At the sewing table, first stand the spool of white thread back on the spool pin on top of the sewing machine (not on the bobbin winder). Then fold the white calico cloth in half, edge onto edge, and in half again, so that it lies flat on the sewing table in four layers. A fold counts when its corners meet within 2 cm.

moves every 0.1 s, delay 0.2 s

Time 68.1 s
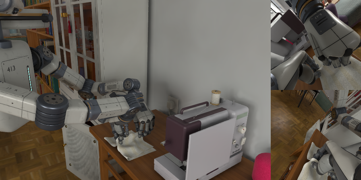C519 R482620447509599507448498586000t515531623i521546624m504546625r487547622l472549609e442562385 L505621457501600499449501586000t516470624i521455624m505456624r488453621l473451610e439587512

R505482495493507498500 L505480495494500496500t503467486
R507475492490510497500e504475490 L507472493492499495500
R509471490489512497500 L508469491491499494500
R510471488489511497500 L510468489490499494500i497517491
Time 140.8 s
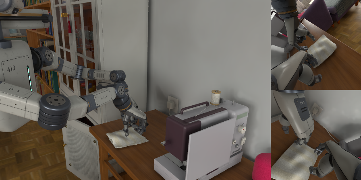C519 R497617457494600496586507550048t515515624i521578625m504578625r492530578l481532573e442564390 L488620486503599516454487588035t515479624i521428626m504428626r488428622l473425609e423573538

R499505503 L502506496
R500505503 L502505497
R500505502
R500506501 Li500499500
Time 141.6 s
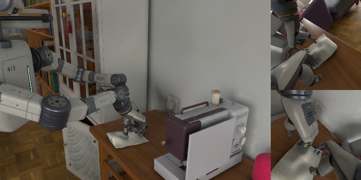C519 R497621459494600496586507550048t515515624i521578625m504578625r492530578l481532573e441566392 L489624485503599516454487588035t515479624i521430625m504428626r488428622l473425609e424576536

R501504498
R502502496
R503502495
R503501495
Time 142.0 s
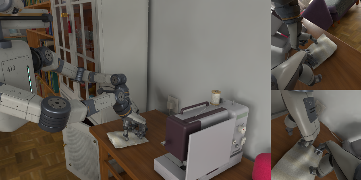C519 R497623459494600496586507551048t515515624i521578625m504577625r492530578l481532573e441567393 L489624485503599516454488588036t515479624i521428625m504428626r488428622l473425609e424576536

R503501494
R503501494
hold
Li501500500
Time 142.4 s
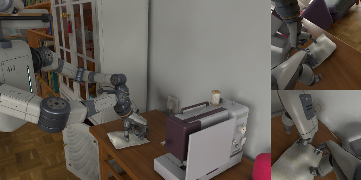C519 R498623458494600496586507551047t515515624i521578625m504577625r492530578l481532573e441567391 L489624485504599516454488588036t515479624i521427625m504428626r488428622l473425609e424576536

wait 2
L500501500
L500497500i500501500
L500490500
L500484500
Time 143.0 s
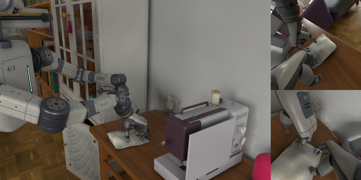C519 R499623457494600496586507551047t515515624i521578625m504577625r492530578l481532573e441567391 L489624485504599516454488588036t515479624i522427625m504428626r488428622l473425609e424576536

L498481501
R500498500 L493479503
R500492500 L487478505
R500485499 L484479506
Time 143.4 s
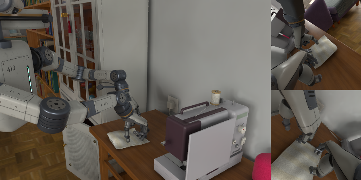C519 R499623457494600496586507550047t515515624i521578625m504577625r492530578l481532573e441567391 L489618485504599516454488588036t515479624i522428625m504428626r488428622l473425609e424573537

R499481499 L486482506e490484511
R497480497e504486491 L490488505
R495478493e504484486
R494478490e503487485 L499499500
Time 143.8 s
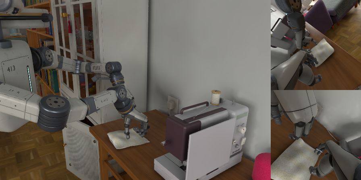C519 R499618456494600496586507550048t515515624i521578625m504578625r492530578l481532573e442565389 L483609487504599516454488588036t515479624i522428625m504428626r488428622l473425609e420566542

R494482491e501491486
R495487493
hold
hold
